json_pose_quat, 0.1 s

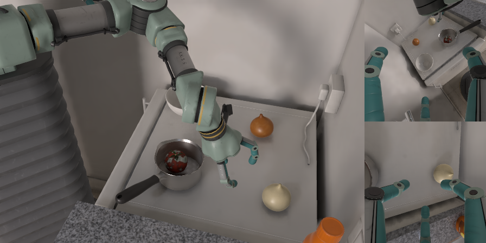R 492 -492 71, 39 -14 -91, 17 -96 22, 66, tips 0 -41 146, 35 20 146, -35 21 147. L 398 3 351, 39 -66 -65, -86 -51 1, 142, tips 0 82 147, 71 -41 147, -71 -41 147. Camera 103 -917 739, 36 64 -68, 87 -49 -1
{"right": {"position": [0.492, -0.492, 0.071], "rotation": [0.091, 0.971, 0.106, 0.193], "gripper": 0.066, "thumb": [0.000, -0.041, 0.146], "index": [0.035, 0.020, 0.146], "middle": [-0.035, 0.021, 0.147]}, "left": {"position": [0.398, 0.003, 0.351], "rotation": [0.210, 0.790, -0.448, 0.363], "gripper": 0.142, "thumb": [0.000, 0.082, 0.147], "index": [0.071, -0.041, 0.147], "middle": [-0.071, -0.041, 0.147]}}

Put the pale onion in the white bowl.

{"right": {"position": [0.520, -0.547, 0.069], "rotation": [0.134, 0.948, 0.167, 0.236], "index": [0.035, 0.021, 0.147], "middle": [-0.036, 0.021, 0.147]}, "left": {"position": [0.398, 0.003, 0.352], "rotation": [0.210, 0.789, -0.448, 0.364]}}
